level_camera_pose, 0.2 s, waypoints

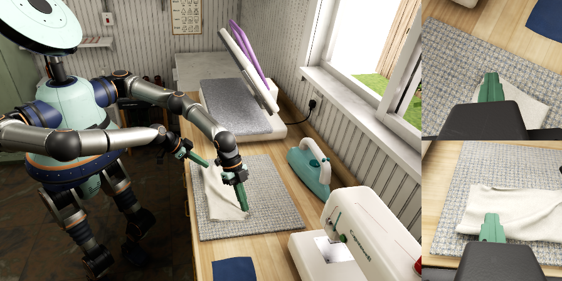R -15 681 800, 71 69 13, 17 1 -99, 0. L 117 700 610, 30 88 -37, -78 0 -63, 0. Camera 1662, 1 58 81, 100 -1 0
R496670450571569513517501401000 L529675403530588463422500437000

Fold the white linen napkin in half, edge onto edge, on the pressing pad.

R493671451569570516522501403015 L528673410532588466427500431000
